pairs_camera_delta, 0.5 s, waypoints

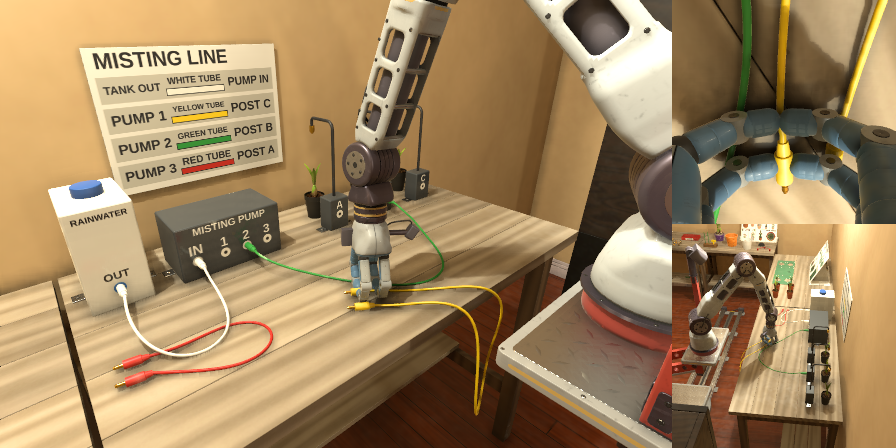R 63 135 754, 1 96 29, 15 28 -95, 0, tips 19 -9 131, 18 5 130, -18 11 130, -18 -12 130. Base. Camera 443, -2 -91 -42

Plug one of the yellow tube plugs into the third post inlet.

position x=+28 y=-80 z=+12 rotation rx=+1.3 ry=+7.9 rz=+4.0 thumb thumb_x=+0 thumb_y=+22 thumb_z=-18 index index_x=+0 index_y=-29 index_z=-27 middle middle_x=+0 middle_y=-28 middle_z=-23 ring ring_x=+0 ring_y=+30 ring_z=-25 | base forward=+0 left=+0 turn_left=+0.0
